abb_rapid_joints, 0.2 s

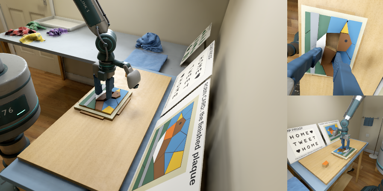R joints -37 38 115 -1 27 121, 420 297 64, 0 -1 -100, 99 13 0, 39. Torso joints 255. Camera 887 -199 554, -41 71 -58, 83 55 9
MoveAbsJ [-37.5,37.6,115.0,-0.8,27.2,120.8], vmax, fine, tool0;
g_MoveTo 38.5;
Set_torso [255.0];

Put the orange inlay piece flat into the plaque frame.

MoveAbsJ [-37.5,36.3,115.1,-0.8,28.4,120.8], vmax, fine, tool0;
